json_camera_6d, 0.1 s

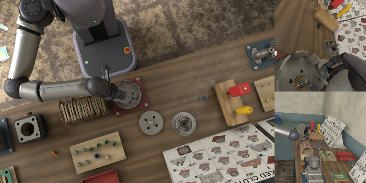R -46 18 1032, 0 12 99, 96 29 -4, 16, tips 14 19 91, 14 58 92, 5 38 54, -9 35 48. Base. Camera 1122, 0 -11 -99
{"arm": {"position": [-0.046, 0.018, 1.032], "rotation": [0.295, -0.949, 0.111, 0.956, 0.293, -0.035], "gripper": 0.016, "thumb": [0.014, 0.019, 0.091], "index": [0.014, 0.058, 0.092], "middle": [0.005, 0.038, 0.054], "ring": [-0.009, 0.035, 0.048]}, "base": [0.000, 0.000, 0.000]}

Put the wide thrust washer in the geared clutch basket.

{"arm": {"position": [-0.042, 0.013, 1.033], "rotation": [0.298, -0.949, 0.106, 0.955, 0.296, -0.039], "gripper": 0.001, "thumb": [0.013, 0.022, 0.090], "index": [0.015, 0.054, 0.090], "middle": [0.005, 0.038, 0.054], "ring": [-0.009, 0.035, 0.048]}, "base": [0.000, 0.000, 0.000]}
